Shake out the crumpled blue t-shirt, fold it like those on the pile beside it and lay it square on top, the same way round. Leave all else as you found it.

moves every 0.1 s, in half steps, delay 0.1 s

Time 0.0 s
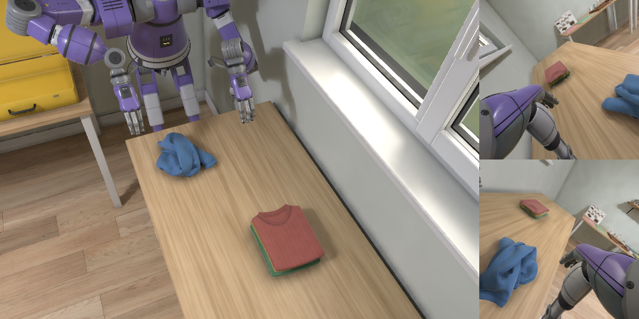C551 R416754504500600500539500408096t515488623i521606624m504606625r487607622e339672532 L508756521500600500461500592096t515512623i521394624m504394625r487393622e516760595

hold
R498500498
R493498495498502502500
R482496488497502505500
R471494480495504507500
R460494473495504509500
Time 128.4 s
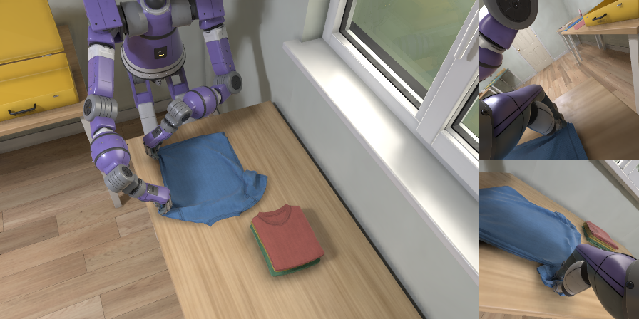C551 R441798441501600500600499508000t513541625i522550626m502550625r488547621e388741502 L427798503495600497588506547000t513453622i521455624m504453625r487453621e498766570

R508478503500500502500 L506486501
R510476503501500504500 L506486503
R511478505 L505486503
R513478504 L504486501
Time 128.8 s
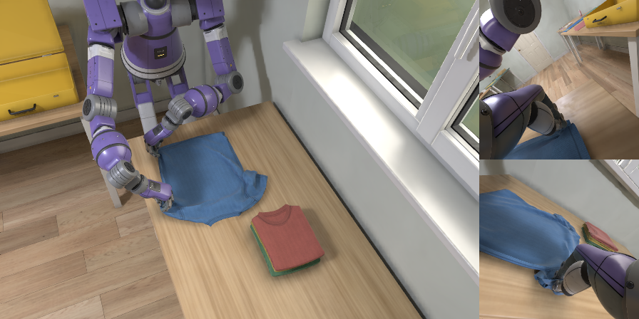C551 R443794442499600500600501509000t515541625i522550626m508550626r488547621e388741502 L428795504495600497588506547000t513453622i521455624m504453625r487453621e499765570

R511480505500500502500 L506486501t507469482
R511478505 L506486503
R511478505500500502500 L505486503
R506484503 L502490502
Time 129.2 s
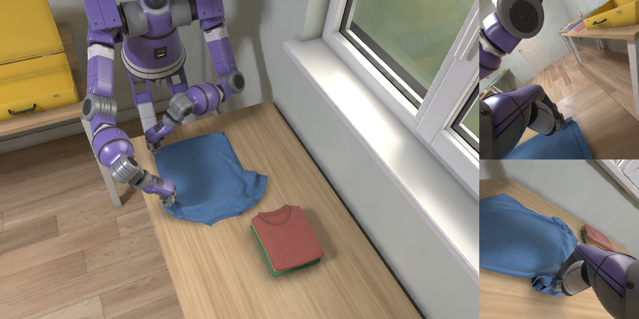C551 R445789443498600500600502508000t515541625i522550626m508550626r488547621e388740502 L429792505495600497588506547000t513453622i521455624m504453625r487453621e500765569

Lt502505502i500494502m500497500r500496500
hold
Li500496501
Lt504486494i498510496m500505497
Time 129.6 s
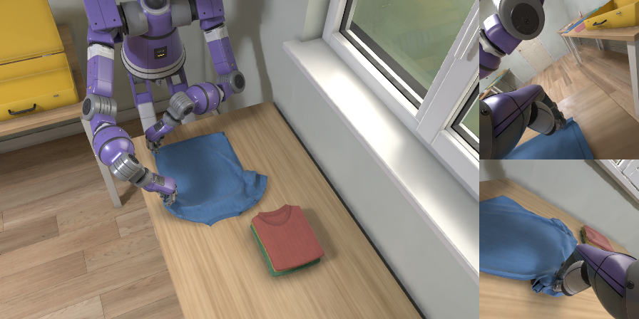C551 R446787443497600500600503508000t515541625i522550626m508550626r488547621e388740501 L430791505495600497588506547000t513453623i521450626m504450626r487450621e500764569

Lt505479490i498514493m500507496
Lt505481491
Lt505487494i499509496m501505497
Lt506484492i499510495m502507496
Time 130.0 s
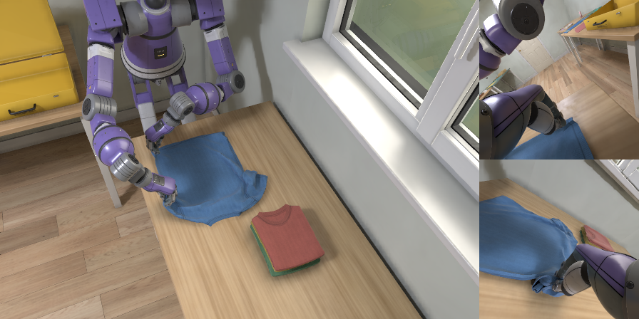C551 R446787443497600500600503508000t515541625i522550626m508550626r488547621e388740501 L430791505495600497588506547000t512451622i520452624m503450626r487449621e500764569

Lt506482491i499512495
Lt506480490i500513494
Lt508479489i501514493m501510495
Lt507481491i502512494m501509495
R504494501 L498498498t506489495i500505497m501503497r500495501
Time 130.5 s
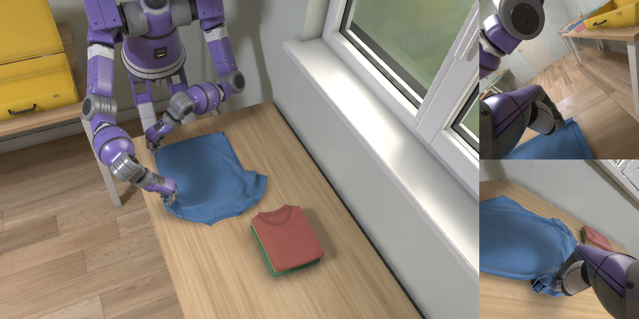C551 R446787443497600500600503508000t515541625i522550626m508550626r488547621e388740501 L430791505495600497588506547000t511450622i520453624m503448626r487449621e500764569

R508488503498500502500 L495496497t504513502i501483503m500487501r499481502
R511484505 L493494495t504530504i501466503m499473501r499471501
R513484506500500502500 L493494495t503536504i501466502m500474501r501477499
R513484506500500502500 L493494493t502531501i501481499m502486499
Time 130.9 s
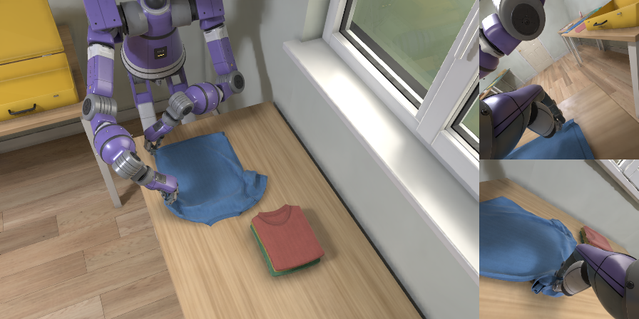C551 R447785444496600500600504508000t515541625i522550626m508550626r488547621e388740501 L429791504495600497588506547008t513460623i520438627m502436627r486432623e500764568

R515486506 L495494493i501492498m502491498r501492499
R515488506500500502500 L495496495
R515488506 L495496495
R515488506500498502500 L495496493i500499500
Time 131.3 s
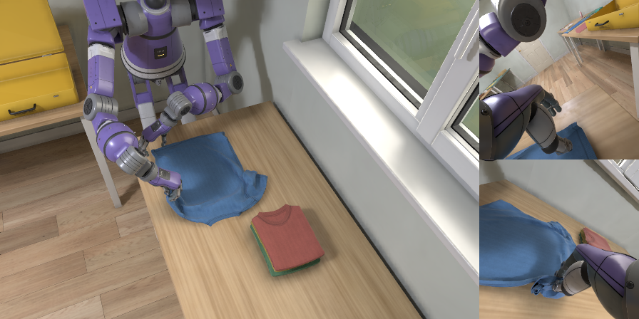C551 R450782445495600500600505508000t515541625i522550626m508550626r488547621e389739501 L427789503495600497588506547058t515490624i521417625m504417625r488416622e498764566

R517488506 L495498493502502498500
R517490508500500502500 L495498493501502496500
R517492508 L497498492501500496500
R517492508498500502500 L497498492
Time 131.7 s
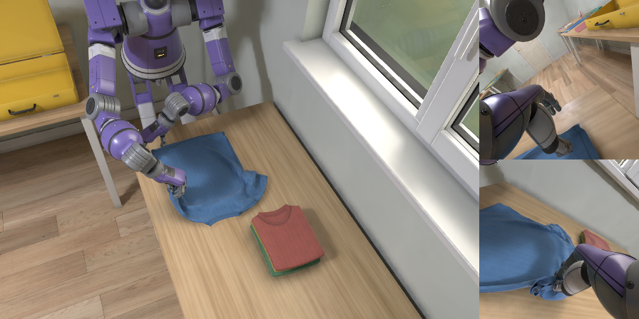C551 R454780447494600500599506509000t515541625i522550626m508550626r488547621e391738501 L426789501496600498589504546061t515491624i521416625m504416625r488415622e497762564

R517492508 L497498492502500498500
R519494507500500502500 L497500492503500495500
R519494507500500502500 L497500492
R513496506500500502500 L497498494500500498500
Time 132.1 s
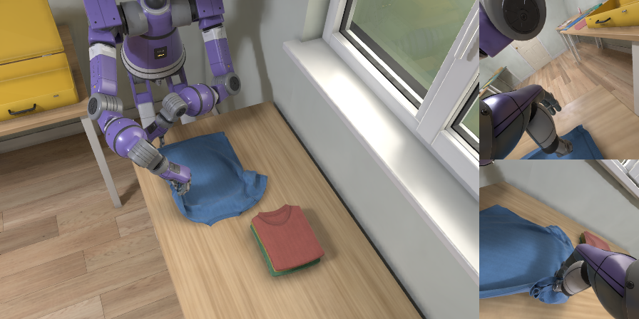C551 R458778448492600499599508509000t515541625i522550626m508550626r488547621e394738501 L426788499499600500589501546061t515491624i521416625m504416625r488415622e495761561

R505498503
L500500500
hold
hold
L503506506t500498500i500501500m500501500r500501500
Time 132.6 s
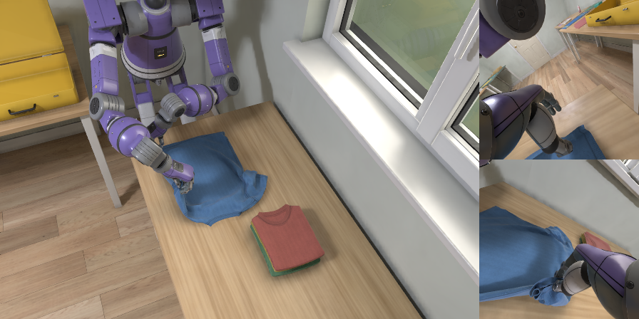C551 R459777449491600499599509509000t515541625i522550626m508550626r488547621e395737501 L426788499500600500589500546061t515491624i521416625m504416625r488415622e495761561

L504512512500502500500t500494500i500505500m500505500r500505500
L502514512
L501514510500502500500t500495500i500505500m500505500r500505500
L501516508t500500501i500501500m500500501r500504500
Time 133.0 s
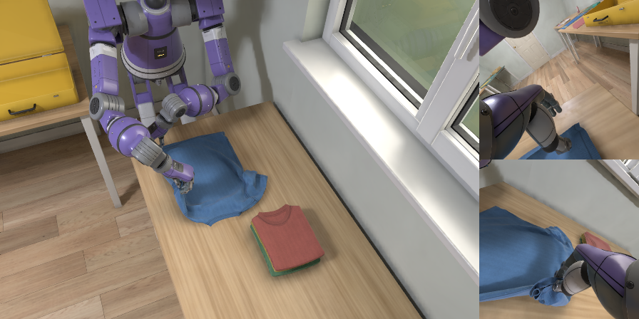C551 R459778449491600499599509509000t515541625i522550626m508550626r488547621e395738501 L426791501500600500589500545051t515486624i521420625m504420625r488420622e496762562

L501518506500502500500t500492500i500505500m500502500
L499520504t500499500i500502500m500502500
L499520504t500495499i500503500m500503499
L498522502t500501500i500499500m500502500
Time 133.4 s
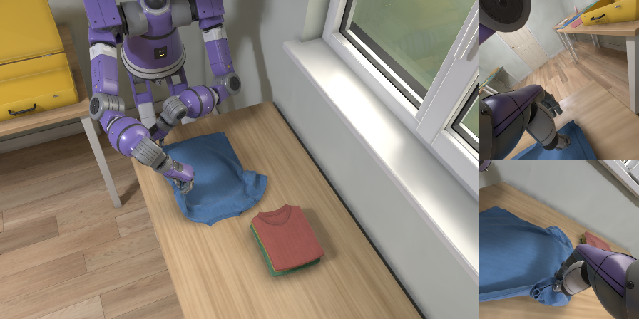C551 R459778449491600499599509509000t515541625i522550626m508550626r488547621e395738501 L426795502500600500590500544044t515482624i521424625m504423625r488423622e496763564

L500524502i500499500m500501500
L500514502i500499500
hold
hold
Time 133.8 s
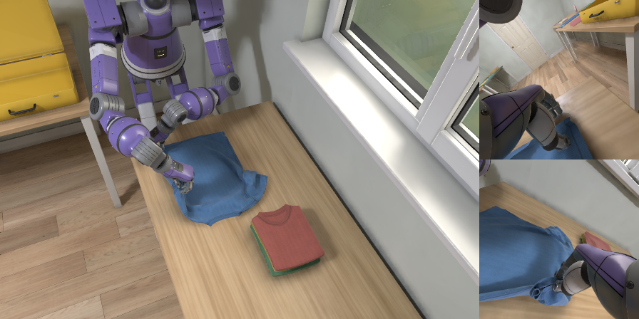C551 R459778449491600499599509509000t515541625i522550626m508550626r488547621e395738501 L426798502500600500590500544044t515482624i521423625m504424625r488423622e496764566

hold
L500504500
L500508500
L500512500
L500514500
hold
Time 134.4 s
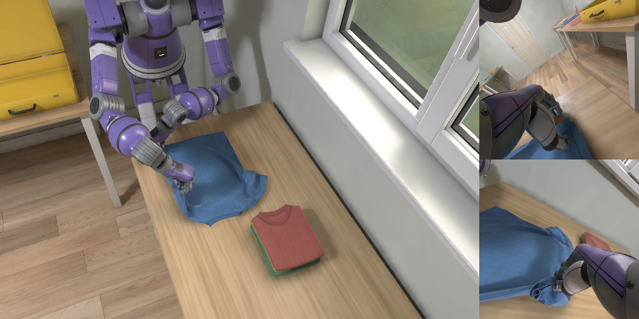C551 R459777449491600499599509509000t515541625i522550626m508550626r488547621e395737501 L426799502500600500590500544045t515483624i521423625m504424625r488423622e496764566

L502510502
L502508502
hold
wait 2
L504508501t500495500i500505500m500505500r500505500
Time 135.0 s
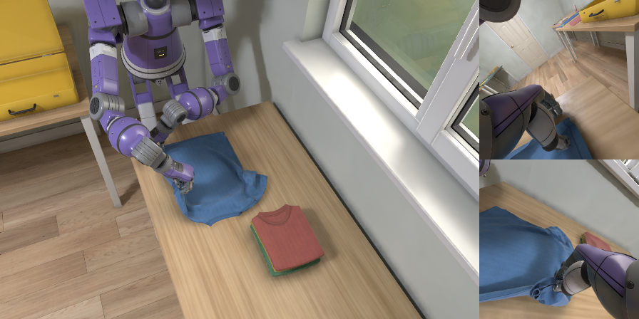C551 R459778449491600499599509509000t515541625i522550626m508550626r488547621e395738501 L426799502500600500590500544045t515483624i521423625m504424625r488423622e495764566

L506508503
L509508505i500505500m500505500r500505500
L509508505t500496500i500505500m500505500r500505500
L509508505t500497500i500505500m500505500r500505500
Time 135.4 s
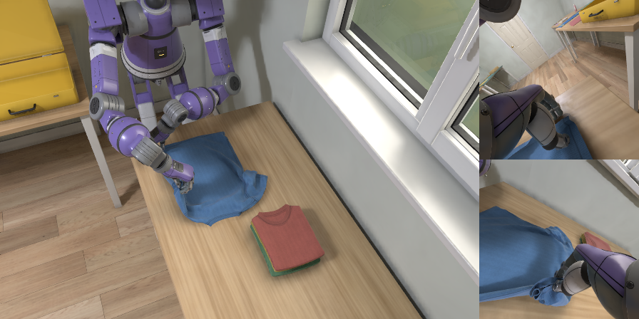C551 R459778449491600499599509509000t515541625i522550626m508550626r488547621e395738501 L427799503500600500590500544036t515479624i521428625m504429625r488428622e496764566

L511506505t500497500i500505500m500505500r500505500
L511506505t500498500i500505500m500505500r500505500
L511506505t500498501i500505500m500505500r500505500
L508506503i500505500m500505500r500505500
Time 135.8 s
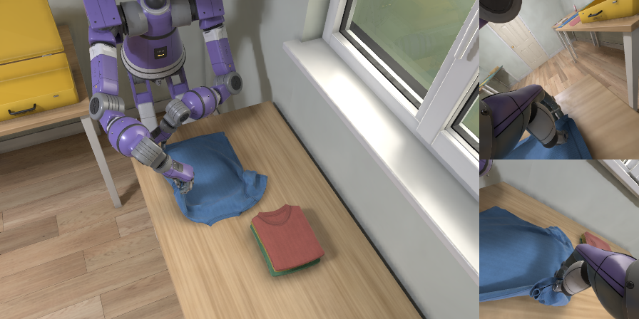C551 R459778449491600499599509509000t515541625i522550626m508550626r488547621e395738501 L428799504500600500590500544023t515472623i521434625m504435625r488434622e498764567

L505508503t500499501i500505500m500505500r500506500
Lt500499501i500505500m500505500r500506500
Lt500498501i500505500m500505500r500506500
Lt500497501i500505500m500505500r500506500
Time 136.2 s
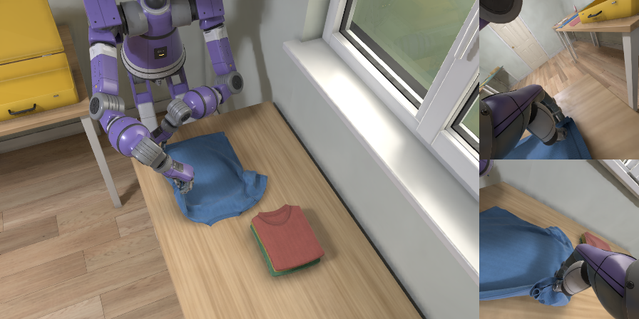C551 R459777449491600499599509509000t515541625i522550626m508550626r488547621e395738501 L429799504500600500590500544013t515468624i521441625m504441625r488441622e499764568

Lt500496500i500506500m500505500r500506500
Lt500495500i500506500m500505500r500506500
L502508500t500499500i500507500m500506500r500506500
Li500507498m500506499
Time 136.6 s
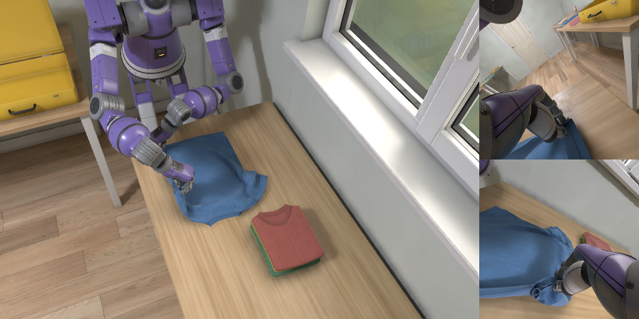C551 R459778449491600499599509509000t515541625i522550626m508550626r488547621e395738501 L429799504500600500590500544005t515466625i521446626m504447626r488449622e499764568

Lt501491498m500503498
Lt502476492i498512495m500506496
Lt504463483i498518491m501509494
Lt505460479i498521489m501511494
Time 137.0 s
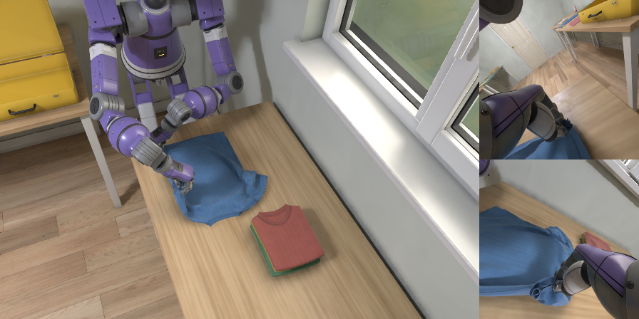C551 R459777449491600499599509509000t515541625i522550626m508550626r488547621e395738501 L429799504500600500590500544000t515465625i521451625m504450625r488453622e499764568

hold
Lt506461480i498523488
R502500500 L500502502
L502492502502500500500
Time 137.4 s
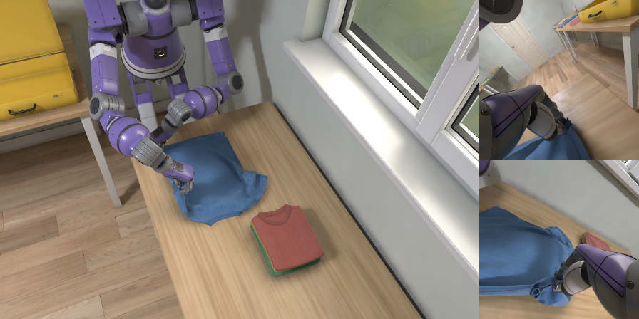C551 R460777449491600499599509509000t515541625i522550626m508550626r488547621e395738501 L430799504500600500590500544000t515464625i521450626m505450625r488453622e499764568

R504500501500500502500 L505484503
R508500503 L506480503
R511500505 L509482505
R511502505 L509482505
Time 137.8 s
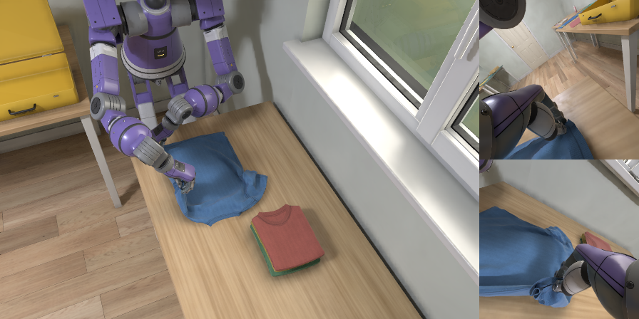C551 R461777450490600500599510509000t515541625i522550626m508550626r488547621e396737501 L431795505500600500590500544000t515463625i522450626m505450625r488453622e500764568

R511502505498500502500 L509484505
R511500505 L509486505
R513500506500500502500 L511490507
R517502506501500504500 L515494506500498502500
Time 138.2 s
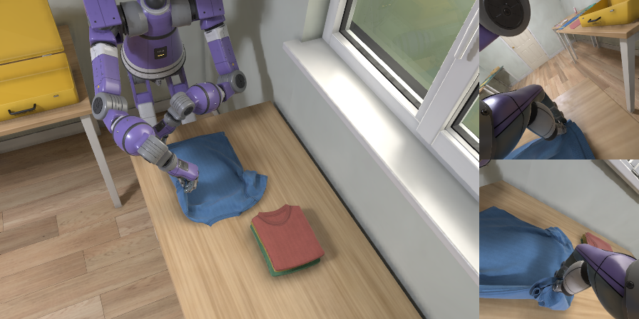C551 R463778451489599499599511509000t515541625i522550626m508550626r488547621e397737501 L433792506500600500590500544000t515463625i522450626m505450625r488453622e502763568

R519504507 L515494508499498504500
R524506511499500504500 L517494508497500505500
R524510511499500504500 L519496509499500504500
R528512510499500504500 L519496509499500504500
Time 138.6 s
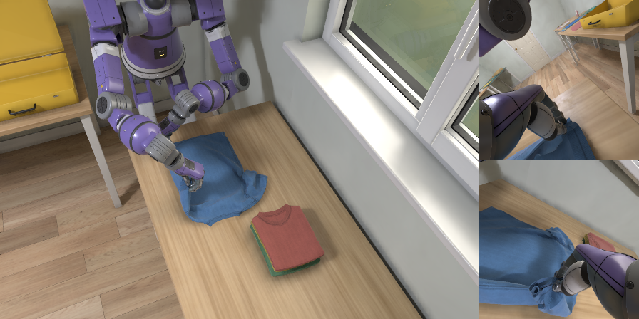C551 R468779453486599499599514509000t515541625i522550626m508550626r488547621e401737501 L436791508497600499589503545000t515463625i522450626m505450625r488453622e505763571

R526514511501500504500 L519498509499500504500
R526514511501500506500 L517500510497500506500
R521516509499500506500 L517502508
R521516509 L517502508499500504500
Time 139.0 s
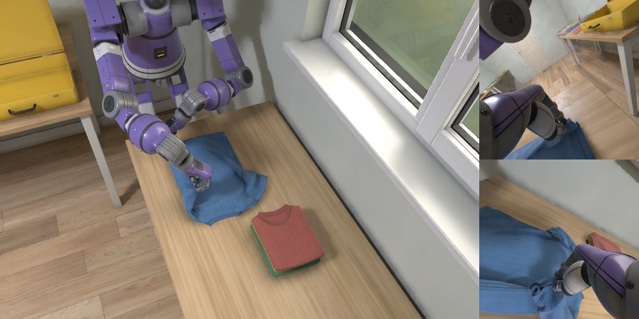C551 R473782455482598499598518509000t515541625i522550626m508550626r488547621e406736502 L440790510493600497589507545000t515463624i522450626m505450625r488453622e509764575

R517520508498500502500 L515504508499500504500
R517524508 L513508506499500504500
R519528507501500504500 L515510506499500504500
R519530507501500504500 L515512506499500504500
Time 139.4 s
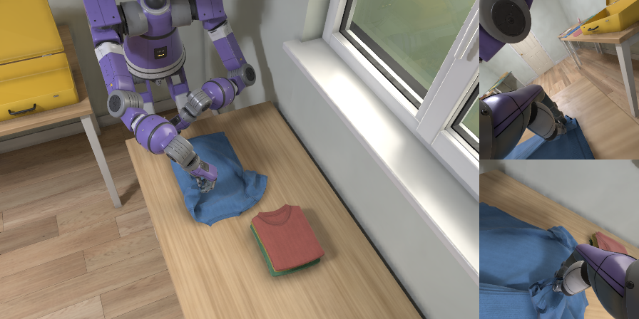C551 R477787456480598498598520508000t515541625i522550626m508550626r488547621e410736503 L443792511490599496589510545000t515463624i522450626m505450625r488453622e512764579

R517530506498500502500 L513514506497500505500
R515534506498500502500 L513518506
R511528505 L511514505498500502500
R506514503500500502500
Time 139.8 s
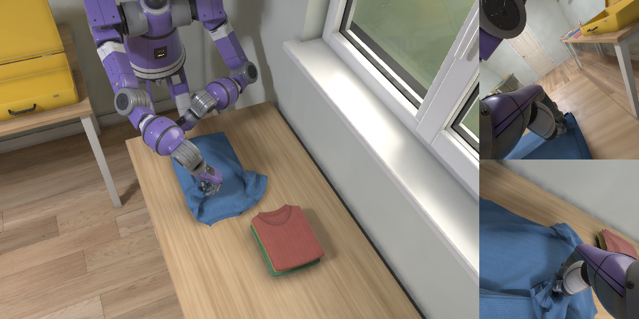C551 R480793458478598498597522509000t515541625i522550626m508550626r488547621e416735505 L446795512488599494588514545000t515463624i522450626m505450625r488453622e514764583

L502502500
hold
hold
R504500501500502498500 L502502502502500498500
R509502505499504494500 L506502503501500496500
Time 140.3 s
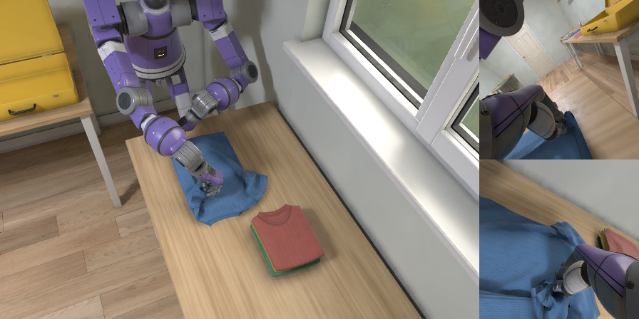C551 R481794458477597498597523508000t515541625i522550626m508550626r488547621e418734506 L447795512487599494588514545000t515463624i522450626m505450625r488453622e514764584

R511504505501504494500 L508502503503500495500
R509504505501504494500 L506504503503500495500
R511502505501504494500 L506504503503500494500
R509504505499504494500 L506502503
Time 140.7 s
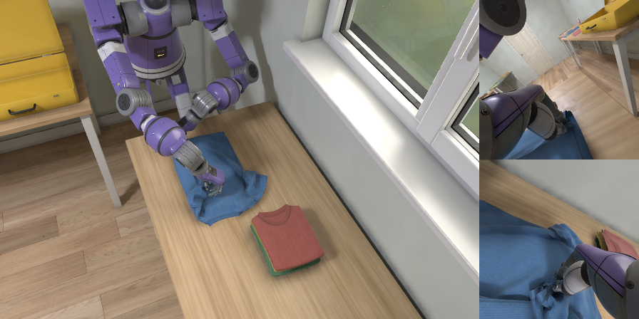C551 R483795459482598499598518506000t515541625i522550626m508550626r488547621e417736507 L448796513490599496589511545000t515463624i522450626m505450625r488453622e515764584

L504500501502500498500
R500500502 L502502502
hold
hold
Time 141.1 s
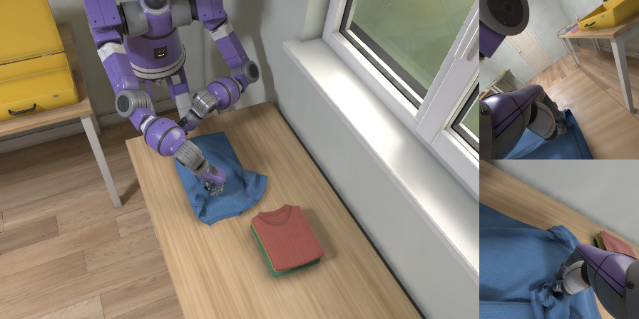C551 R484795460484599499599516504000t515541625i522550626m508550626r488547621e416738507 L449796514493600497589508545000t515463624i522450626m505450625r488453622e515764583

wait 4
R502500502502502498500t505538479m497488493 L502500500500500498500t505463481
R504500501501502496500t503526487i497488494m497495496r499507501 L502500502501500496500t503474488i498513494m499503497r499494501
R505500503499502494500t501499497i499508499m497510499r499515501 L505500503t501498497i499492500m498488500r499484501
R506500503499504494500t501480500i499520501m499520500r499522501 L506500503501500496500t500515500i500480501m499477500r500476500
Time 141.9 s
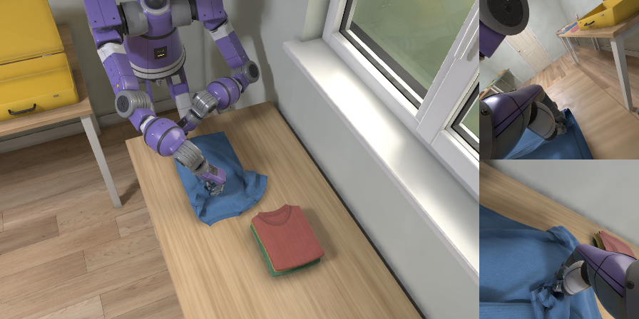C551 R485795460486599500599514503000t515541625i522551626m507551626r487548621e416739507 L450796514494600498589506545000t515463624i522450626m505450625r487451622e515763583

R507502505501504496500t501476501i500522500m499518500r500516500 L508500503501500496500t500520500i499477499m500479500r500483499
R509500505501502496500t500479501i500518500m499515500r501509499 L510498503501500496500t500519501i499482499m500486500r501492499
R511500507499502494500t500492500i500507499r501507499 L511498505503500495500t500508500i499493499m500495500r500494499
R511498507499502494500t500499500i500501500 L513500506
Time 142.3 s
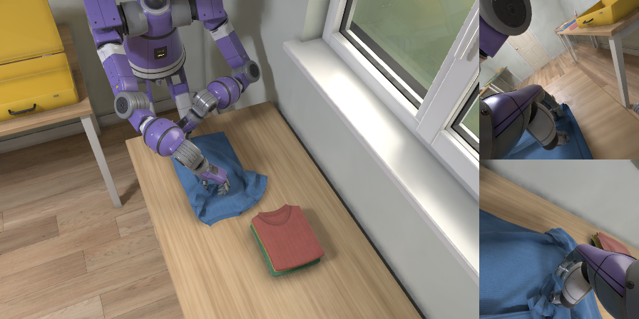C551 R486795461489599500599511501037t515520625i521573626m504571625r487569622e415740508 L451796515497600499589503545038t515479624i521427625m504427625r487430622e516763583

R509500507501502494500i500499500 L513500506502500498500t500499500
R511498507501504494500 L513500506501500496500
R515498508499506496500m500499500 L515500506
R517498510499508496500 L519500507
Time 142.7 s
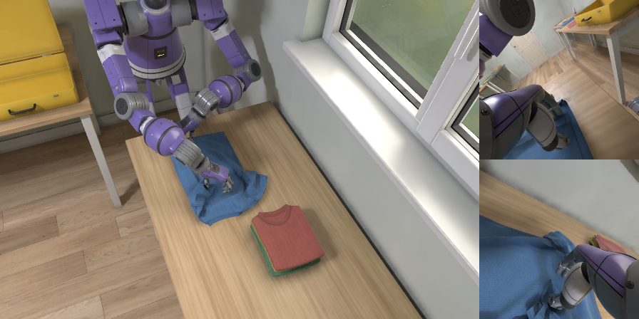C551 R489795462494600500600506499041t515519625i521575626m504575625r487574621e414743509 L454796516500600500589500545041t515481624i521426625m504425625r487425621e518762584

R520496513499508496500 L523498509500498500500
R520492513499508496500 L523494509
R516492512499508494500 L525494509
R510490511499508496500 L525494509500498500500
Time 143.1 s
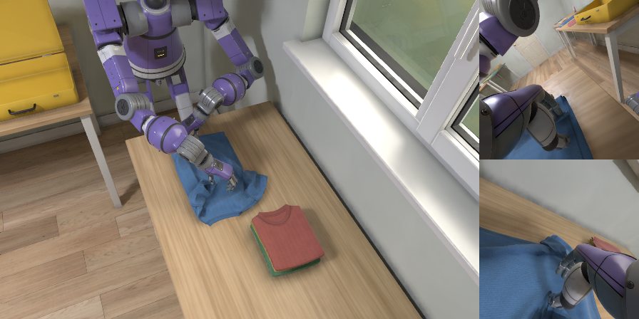C551 R493794465497600500600503493040t515519625i521574626m504574625r487575621e414745511 L459795518500600500589500546040t515480624i521426625m504425625r487425621e521761587

R503484508500508498500e488504498 L523488507500494500500
R501474506500508498500 L521478505500492500500
R499464506500510500500 L521468503502492500500
R497458506500510500500 L520460501502492500500
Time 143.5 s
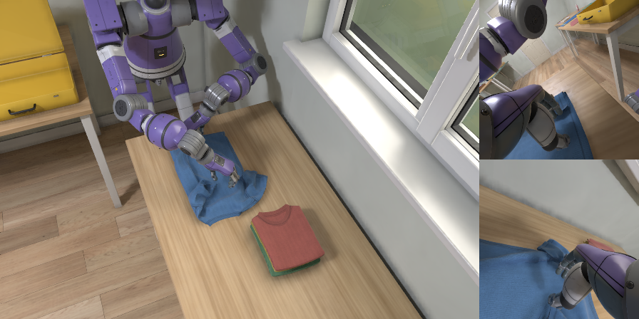C551 R495790467500600500599500486040t515519625i521574626m504574625r487575621e411746511 L464792519500600500587500549040t515480624i521426625m504425625r487425621e525758590

R497448508500508500500 L522452499500492500500
R495446509502508500500 L518452500500492500500
R497464505 L510468499
hold
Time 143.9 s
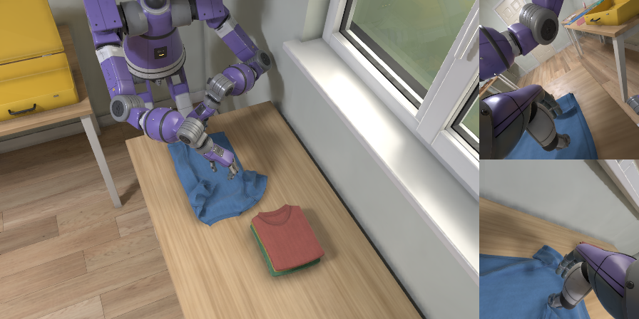C551 R494779469500600500598500479040t515519625i521574626m504574625r487575621e409746510 L469783519500600500584500554040t515480624i521426625m504425625r487425621e528755589

hold
L500500500
hold
Le486516504
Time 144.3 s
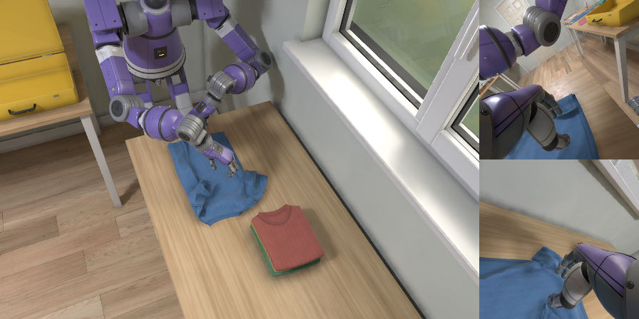C551 R494778469500600501598500479040t515519625i521574626m504574625r487575621e409746509 L469781519500600501584499555040t515480624i521426625m504425625r487425621e528755589

Le471530506
Le470528504
hold
hold
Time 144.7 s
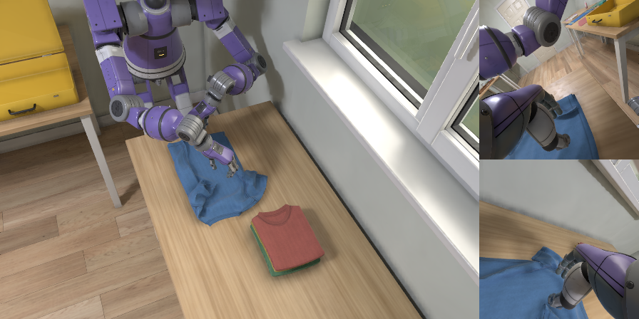C551 R494778469500600501598500479040t515519625i521574626m504574625r487575621e409746509 L469781519500600501584500555040t515480624i521426625m504425625r487425621e524759590

hold
hold
R465492493500502500500t500497500i500503500m500503500r500503500 L514488486500486500500
R431484485500506500500 L531476474500474500500
R421484485500508500500 L536474469500470500500
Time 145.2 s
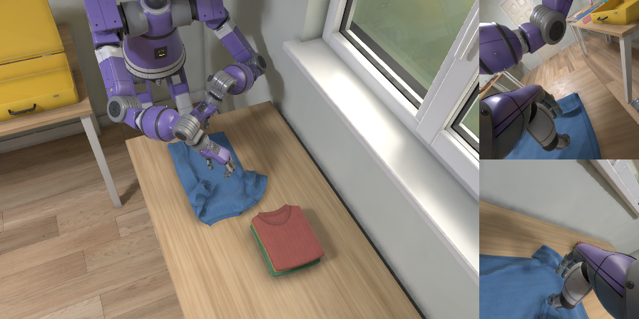C551 R489777468500600500597501478043t515518625i521576626m504576625r487576621e407746509 L471779517500600501580500560040t515480624i521426625m504425625r487425621e524759589

R428486490500506502500m500501500 L538476469500468500500
R435486497500506502500 L540478468500468500500
R439486500500506500500 L542478466498468500500
R444488506502506500500 L538480469500470500500
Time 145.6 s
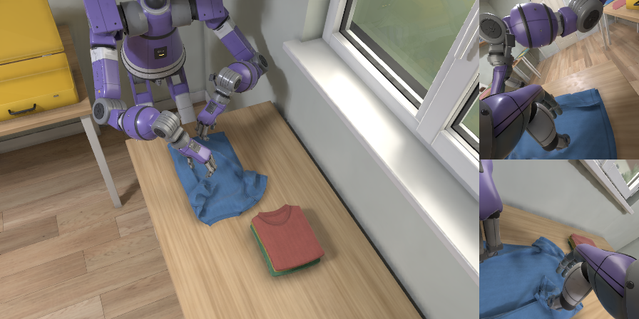C551 R474773466499600500596501473046t515516625i521577626m504577625r487577621e393749508 L480774510500600501563500577040t515480624i521426625m504425625r487425621e525757588

R451488509502506500500 L540480470500470500500
R460492516500506502500 L541484472500470498500
R464492519500508502500 L542490470500470498500
R471496524500506500500 L540494470498470500500
